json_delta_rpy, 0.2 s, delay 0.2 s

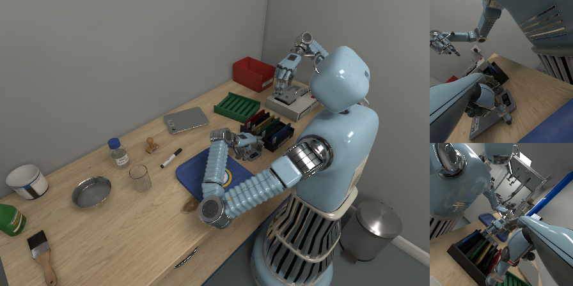R 400 -227 1116, -2 14 -99, -17 97 14, 108, tips 16 23 127, 26 156 127, 7 155 127, -9 63 71, -21 60 63. L 335 80 919, 0 1 -100, 10 100 1, 81, tips 19 -55 128, 25 -152 128, 6 -152 128, -10 -63 71, -21 -61 62. Camera -133 725 1736, 54 -49 -69, -69 -72 -2

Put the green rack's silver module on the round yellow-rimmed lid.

{"left": {"position": {"x": 22.8, "y": -4.2, "z": -0.6}, "rotation": {"roll": 0.0, "pitch": 0.0, "yaw": -0.5}}}
